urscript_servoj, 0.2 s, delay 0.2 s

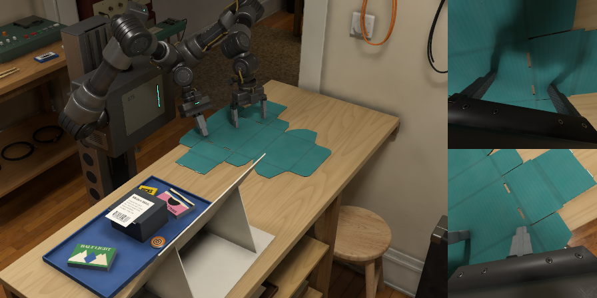R joints 151 -14 -107 120 -61 20 -122, 399 12 868, 49 -15 -86, -31 -95 -1, 0. L joints 136 27 -116 115 -65 28 154, 483 179 866, 13 -6 -99, 41 91 0, 110. Torso joints 455. Base. Camera 1380 -1245 1879, -48 67 -56, 82 57 -1
servoj([2.6311, -0.2395, -1.8656, 2.0986, -1.0655, 0.3545, -2.1293]) # right
rq_move(255) # right
servoj([2.3766, 0.4629, -2.0279, 2.0101, -1.1305, 0.4900, 2.6862]) # left
rq_move(0) # left
set_torso([0.455])
set_base([0.000, 0.000, 0.0000])

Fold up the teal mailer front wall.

servoj([2.6399, -0.2265, -1.8581, 2.0845, -1.0650, 0.3891, -2.1535]) # right
servoj([2.3817, 0.4619, -2.0257, 2.0068, -1.1343, 0.4998, 2.6795]) # left
set_base([0.000, 0.000, 0.0001])
